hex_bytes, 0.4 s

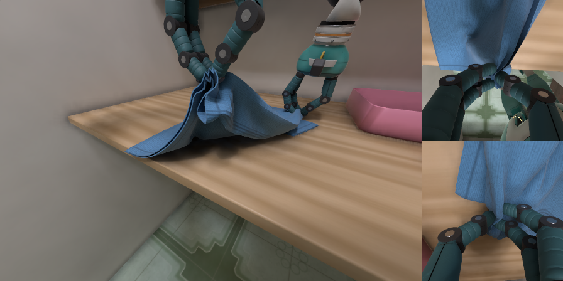R 241 121 373, 3 99 16, -84 -6 54, 0, tips 0 -5 146, 12 18 145, -12 7 148. L -2 10 186, 0 100 0, 84 0 -54, 0, tips 0 11 145, 12 -3 146, -12 -3 146. Base. Head -3 30. Camera 947, 0 50 87, 100 0 0

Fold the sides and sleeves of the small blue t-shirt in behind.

7FC8187D7800800800FFF800800800800800800800800800800800800800800800FFF800800800800800800800800800800800800800800
